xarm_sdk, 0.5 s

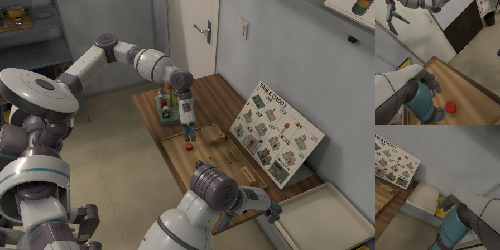R 676 -497 336, 0 0 -100, 100 0 0, 119, tips 21 -14 152, 30 130 154, 6 130 155. L 692 118 101, 12 -4 -99, 8 100 -3, 38, tips 21 -29 154, 34 -87 155, 9 -88 154. Camera 386 -908 1122, 21 71 -67, 96 -28 0
right.set_servo_cartesian([675.6, -496.7, 335.5, -180.0, 0.0, 90.0])
right.set_gripper_position(850)
right.move_thumb(21.4, -13.6, 151.9)
right.move_index(29.9, 129.6, 153.6)
right.move_middle(5.8, 130.3, 154.5)
left.set_servo_cartesian([691.6, 117.9, 100.9, -178.3, 7.1, 175.7])
left.set_gripper_position(272)
left.move_thumb(21.1, -29.1, 153.6)
left.move_index(33.9, -87.5, 154.7)
left.move_middle(9.0, -87.5, 154.3)

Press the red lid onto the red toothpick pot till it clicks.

right.set_servo_cartesian([675.7, -496.5, 335.5, -180.0, 0.0, 90.0])
right.move_thumb(21.3, -13.4, 152.0)
right.move_index(30.0, 129.5, 153.6)
right.move_middle(5.7, 130.2, 154.5)
left.set_servo_cartesian([690.8, 117.4, 37.2, -178.3, 7.1, 175.7])
left.set_gripper_position(355)
left.move_thumb(21.1, -23.1, 153.6)
left.move_index(33.9, -93.5, 154.7)
left.move_middle(9.0, -93.5, 154.3)
